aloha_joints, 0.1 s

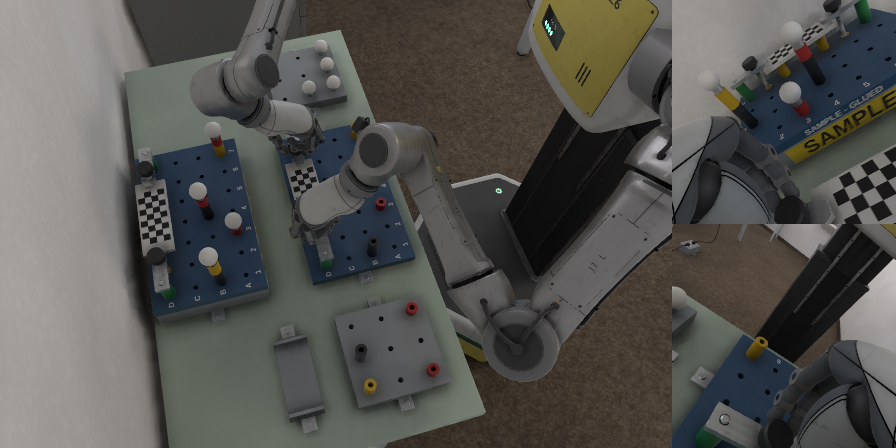R joints 71 32 -68 84 112 -102 -108, 571 -85 87, 0 0 -100, -100 10 0, 22, tips 15 31 134, 27 70 136, 7 68 135, -11 44 69. L joints 39 32 -56 123 15 -102 78, 571 95 87, 0 0 -100, -99 -12 0, 22, tips 15 -30 134, 26 -70 135, 7 -68 135, -11 -44 69. Torso joints 729. Base. Camera 656 526 946, -12 -44 -89, -96 26 0
[0.681, 0.563, -0.981, 2.150, 0.263, -1.786, 1.360, 0.21, 0.015, -0.030, 0.134, 0.026, -0.070, 0.135, 0.007, -0.068, 0.135, -0.011, -0.044, 0.069, 1.239, 0.563, -1.180, 1.460, 1.948, -1.772, -1.885, 0.21, 0.015, 0.031, 0.134, 0.027, 0.070, 0.136, 0.007, 0.068, 0.135, -0.011, 0.044, 0.069, 0.729, 0.000, 0.000, 0.000]

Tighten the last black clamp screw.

[0.684, 0.683, -0.974, 2.184, 0.401, -1.514, 1.089, 0.07, 0.016, -0.047, 0.130, 0.025, -0.061, 0.133, 0.007, -0.060, 0.132, -0.011, -0.044, 0.066, 1.188, 0.640, -1.133, 1.523, 1.970, -1.601, -1.607, 0.06, 0.016, 0.049, 0.129, 0.024, 0.059, 0.133, 0.007, 0.061, 0.132, -0.011, 0.044, 0.066, 0.729, 0.000, 0.000, -0.001]
